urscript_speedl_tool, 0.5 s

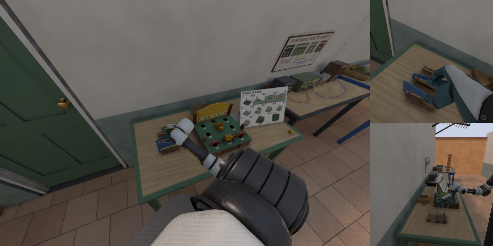R -104 643 487, -27 96 -11, -36 1 93, 25, tips 15 26 125, 24 66 125, 6 67 125, -9 40 66, -22 39 59. Base. Head -46 46. Camera 784, 0 72 69, 100 0 0

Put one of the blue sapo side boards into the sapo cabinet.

speedl(in_tool([-0.005, 0.000, 0.016, 0.00, 0.00, 0.00]), a=5)
rq_move(188)
set_thumb([0.000, 0.000, 0.000])
set_index([0.000, 0.000, 0.000])
set_middle([0.000, 0.000, 0.000])
set_ring([0.000, 0.000, 0.000])
set_little([0.000, 0.000, 0.000])
set_base([0.000, 0.000, 0.000])
set_head([0.00, 0.00])
